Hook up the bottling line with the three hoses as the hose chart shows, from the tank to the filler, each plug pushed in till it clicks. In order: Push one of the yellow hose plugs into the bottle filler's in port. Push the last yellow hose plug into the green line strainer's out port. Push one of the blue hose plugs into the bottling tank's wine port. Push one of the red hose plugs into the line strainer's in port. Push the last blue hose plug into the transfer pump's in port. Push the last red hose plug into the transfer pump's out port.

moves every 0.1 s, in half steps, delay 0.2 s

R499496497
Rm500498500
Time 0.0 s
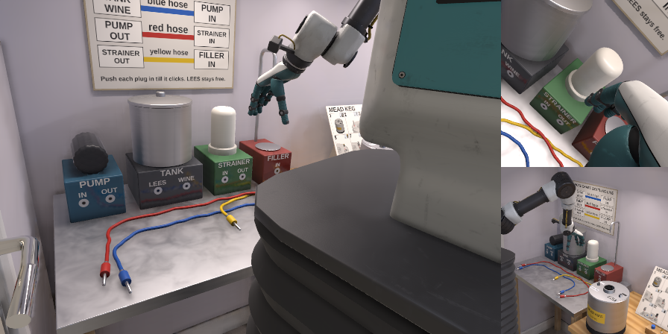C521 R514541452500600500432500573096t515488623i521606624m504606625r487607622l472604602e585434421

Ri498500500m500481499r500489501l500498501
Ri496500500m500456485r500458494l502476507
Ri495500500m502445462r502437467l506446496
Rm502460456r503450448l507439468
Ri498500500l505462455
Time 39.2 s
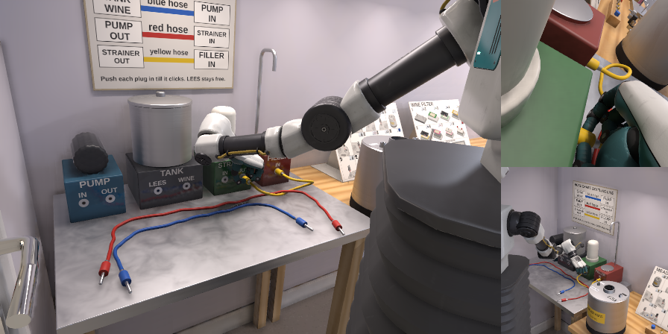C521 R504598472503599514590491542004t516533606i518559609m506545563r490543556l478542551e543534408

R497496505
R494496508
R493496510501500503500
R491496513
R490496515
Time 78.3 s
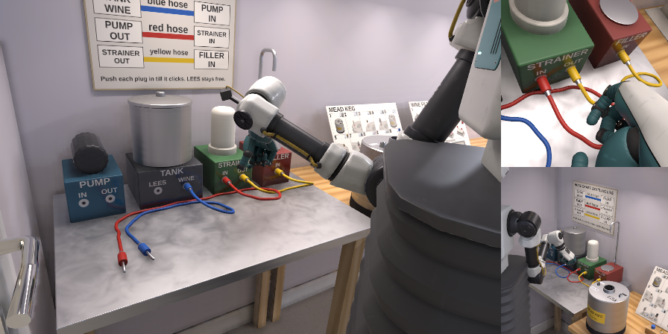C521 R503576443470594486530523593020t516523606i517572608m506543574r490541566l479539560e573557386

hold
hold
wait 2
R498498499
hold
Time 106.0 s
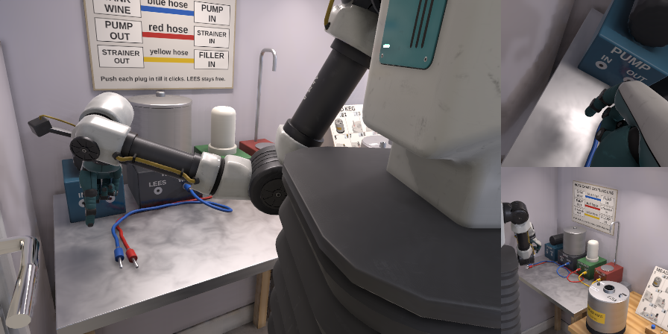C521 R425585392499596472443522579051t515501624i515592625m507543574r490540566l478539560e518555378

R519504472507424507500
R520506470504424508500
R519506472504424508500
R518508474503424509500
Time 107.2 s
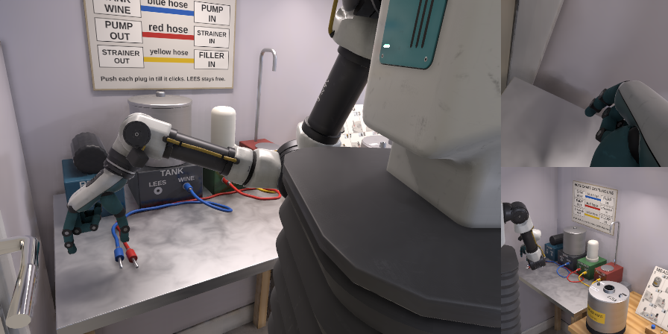C521 R435592377510599491412505452051t515501624i515592625m507543574r490540566l478539560e529555393

hold
hold
hold
hold
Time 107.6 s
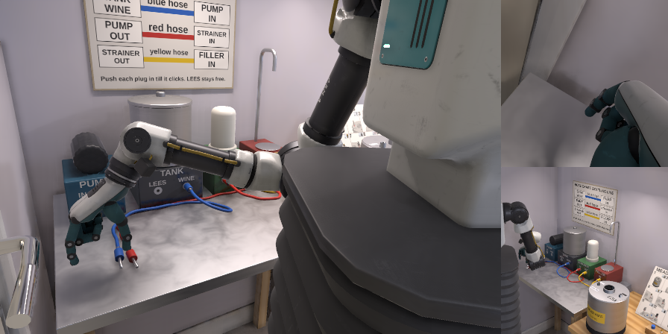C521 R436595376510599490414504449051t515501624i515592625m507543574r490540566l478539560e529555392

hold
hold
R498498499
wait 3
R506506495497500505500
R509516494494502508500
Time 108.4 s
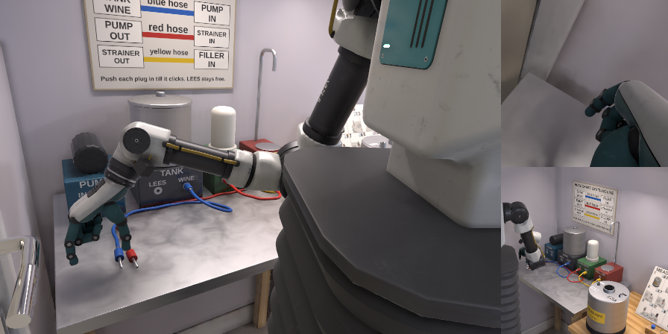C521 R435595376510599490414504449051t515501624i515592625m507543574r490540566l478539560e529555392

R509528497
R506530499
R501528498
R499520497
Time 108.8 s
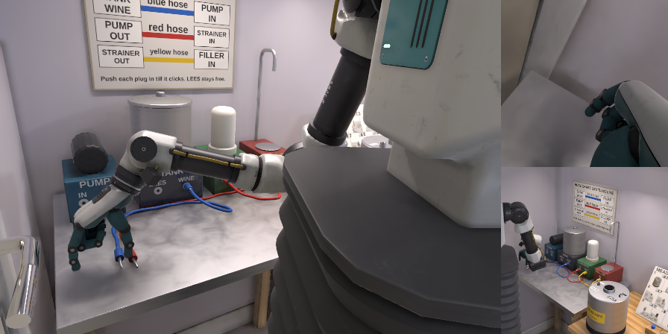C521 R437601376507599488413500450051t515501624i515592625m507543574r490540566l478539560e533556392

R499512497
R499506497
R507502500
R513498502
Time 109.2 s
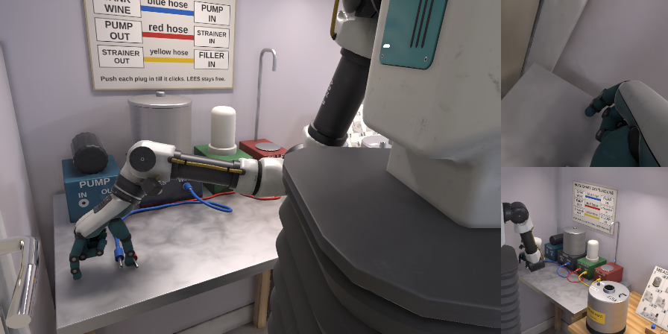C521 R436604376507599488413500450051t515501624i515592625m507543574r490540566l478539560e532556391

R523496509
R530496516
R536498522
R539500524
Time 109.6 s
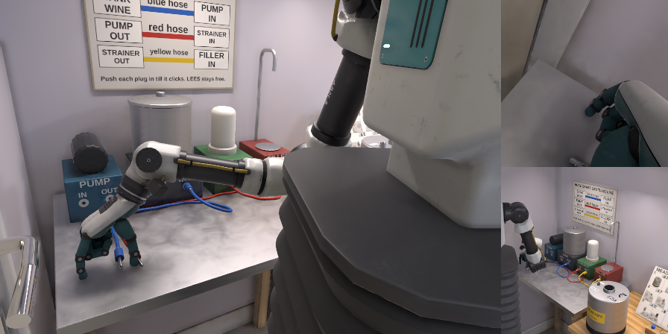C521 R441604378507599488413500450051t515501624i515592625m507543574r490540566l478539560e536556394

R538498526
R532498524
R519498518
R510498510
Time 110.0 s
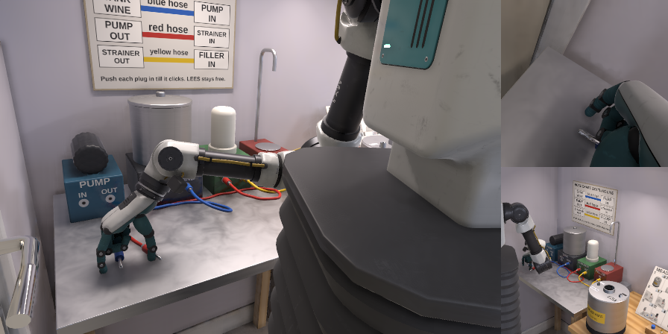C521 R448604383506599488413500450051t515502624i515592625m507543574r490540566l478539560e544553402

R501490503
R493480500
R484470506497500498500
R475468515493500493500
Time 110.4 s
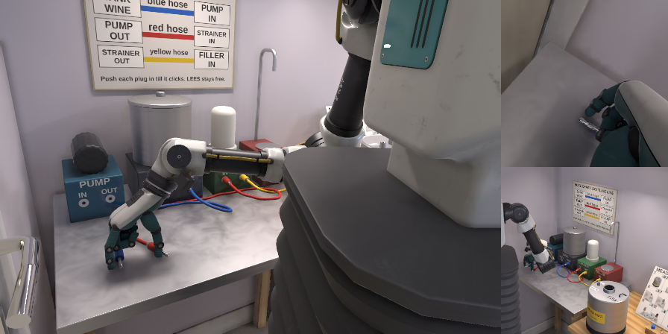C521 R448602384506599488413500450051t515501624i515592625m507543574r490540566l478539560e544552405

R465474522488500489500
R459482525485502487500
R457488524484502484500
R459492525487502487500
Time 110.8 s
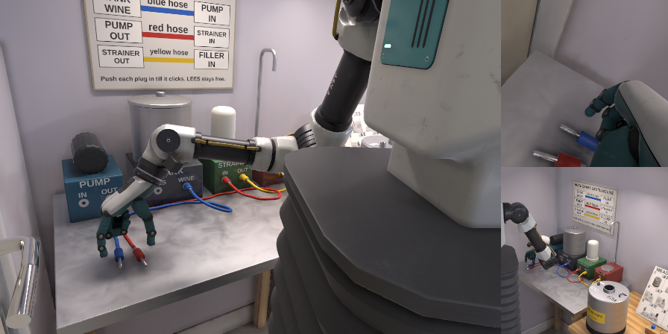C521 R442598388512597481413501450051t515501624i515592625m507543574r490540566l478539560e536549410

R467494521491502492500
R477496516495502497500
R490496508
hold
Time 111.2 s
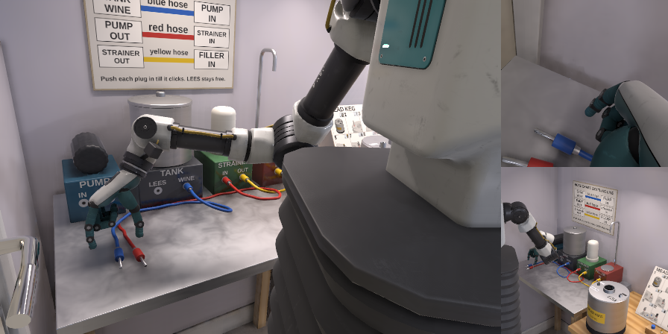C521 R436597392519595473413504451051t515501624i515592625m507543574r490540566l478539560e526546411

hold
hold
hold
R497498493502492497500t500503499i500496497
R495500489505484493500t501508494i501487483
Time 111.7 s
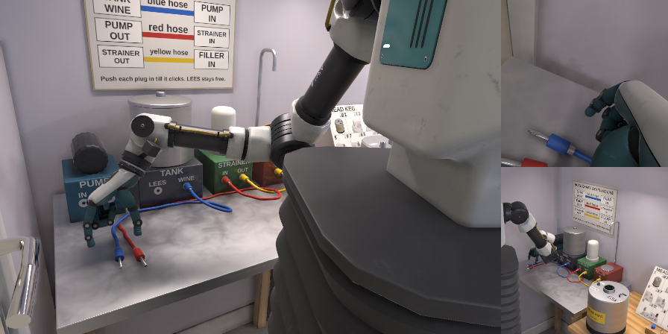C521 R435597393519595473413503452051t515501624i515592625m507543574r490540566l478539560e526546411

R495502487508476491500t501513485i501487483
R496506488510472490500t500510484i501491487
R499508487510470490500t500510488i501491496
R502512489510468490500t501511495i501494499
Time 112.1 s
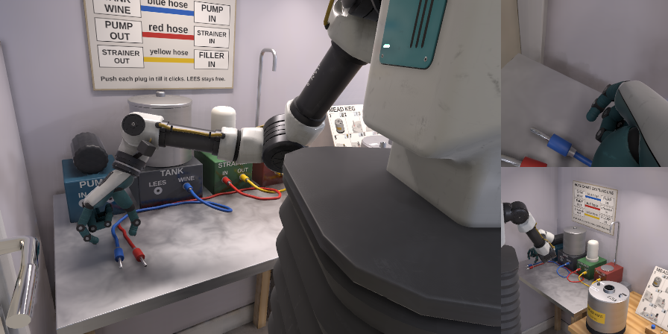C521 R435598391525594479419509442032t516513614i516578609m507543574r490540566l478539560e518547406

R510520490510470490500i500495500
R512528489508476491500t501502499i501497500
R516534491506486495500t500499500i500498500
R513532495t500499500
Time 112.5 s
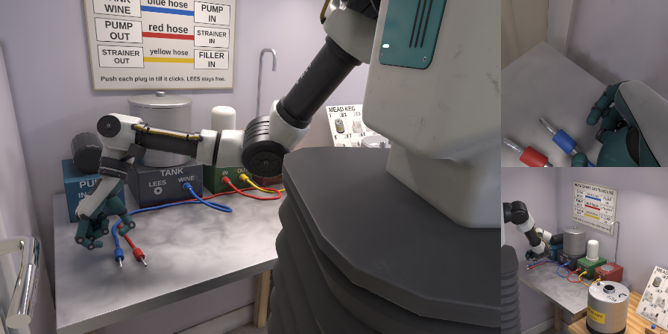C521 R436602390536593491434518428018t517524606i517570607m507543574r490540566l478539560e510546399

R512524496t500499500i500499500
R511516495t500505498i501494498m500500498r500500498l501500499
Rt500502500i500498500m499500500r499500500l501500500
Rt501506499i501496499m500500498r500500498l501500498
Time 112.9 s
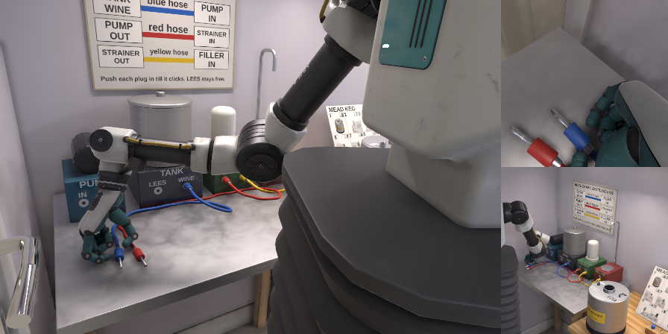C521 R438608389537593494437521425017t517524606i517567607m507543574r490540565l478539559e510547396

Rt500499501i499504502m500500501r500500501l500500501
hold
Ri499505502l500500501
Ri499505502
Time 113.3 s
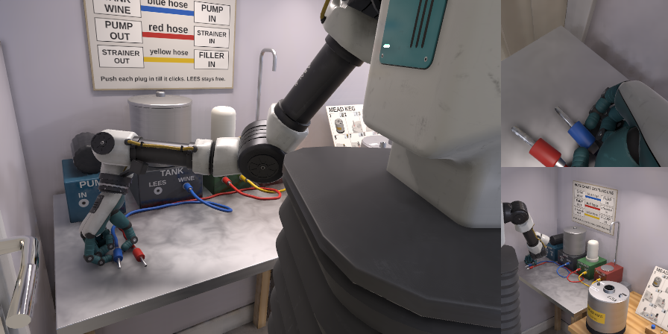C521 R438608389537593494437520425013t517527606i518565606m506543573r490540565l479539559e511547397

R502502497t501505500i500497501
R506502495t501505500
Ri500496501
Rt500503500i500496501
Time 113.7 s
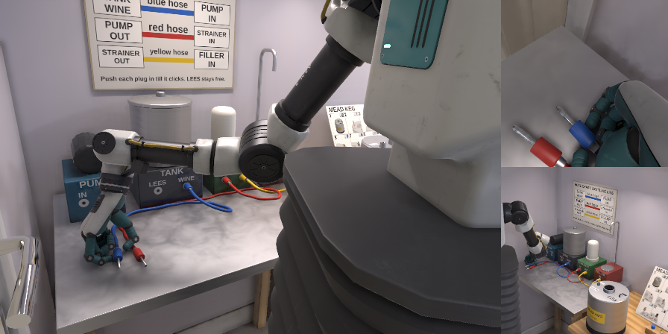C521 R438608389537593494437520425012t517527606i518565607m506543574r490540566l479539560e511548397

Ri501496501
Rt500504497i501494497m500500499r500500499l500500499
Rt501512494i502488493m500500497r500500497l501500497
R504502498t502518490i503483489
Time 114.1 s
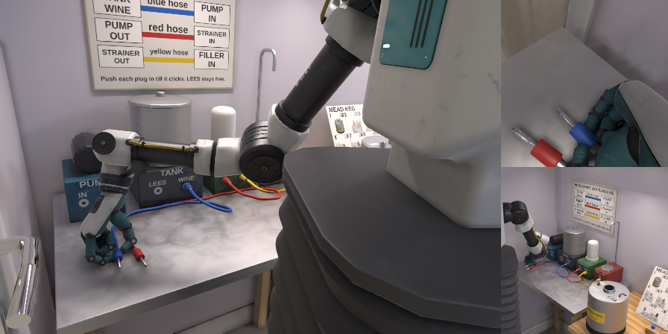C521 R438608388537593494437520425007t517530606i518562608m506543574r490540566l479539559e511548397

Ri503484491m500500497r500500497l501501497
Rt503518491i504482490m500500497r500500497l501500497
Rt503518492i502482490m500500497l500500498
Rm500500497r500500497l500500498
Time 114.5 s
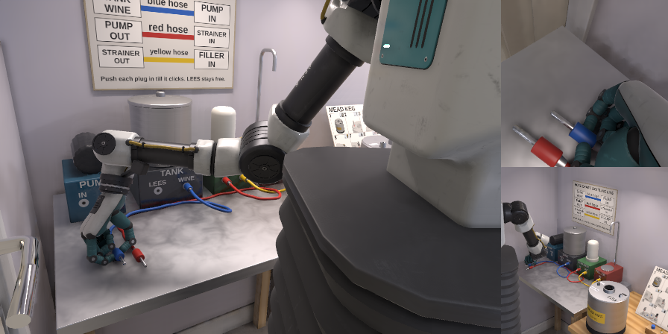C521 R439608389537593494437520425004t517533604i520560607m506543570r490540562l479540556e511548396

Rt503518491m500500497l500500498
Ri504482489m500500497r500501497l500501498
R502494501
R502484504m500501497l500501498
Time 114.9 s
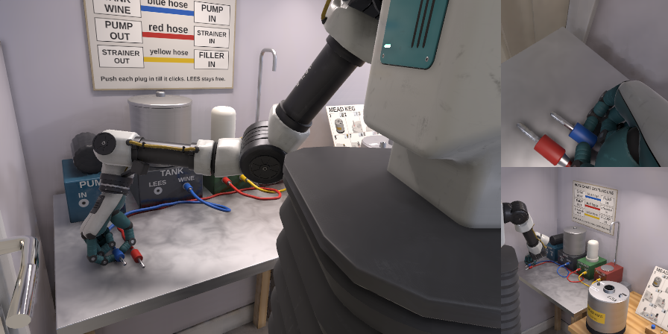C521 R439608388537593494437520425004t517533605i518560607m506543566r490540559l479540553e511548396

R498472506501508498500i504482488r500501499
R492464509501522498500t503514493i503485491m500501498r500501499l500501499
R488464514501538498500t502509496i502489494m500501498r500501498l500501499
R487468515504552498500t502507497i501492495
